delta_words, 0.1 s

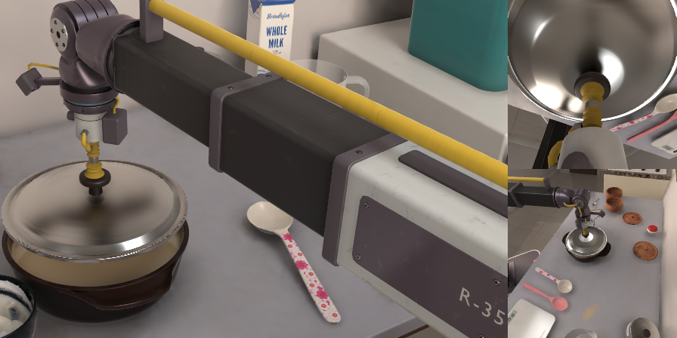R -174 518 862, 0 100 0, 20 0 98, 0. Camera 675, 3 50 86, 100 -5 0

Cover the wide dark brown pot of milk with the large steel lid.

R right 2 down 4 near 9 tipaway 0
